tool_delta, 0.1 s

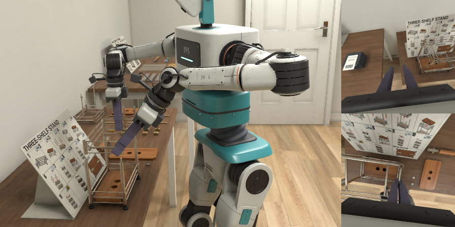R -223 503 1404, 0 100 0, 11 0 99, 4. L -166 425 1008, -64 77 6, 10 0 100, 32. Base. Camera 729, -1 31 95, 100 4 0

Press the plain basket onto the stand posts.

R500499503502500500496 L500500500 B500500500
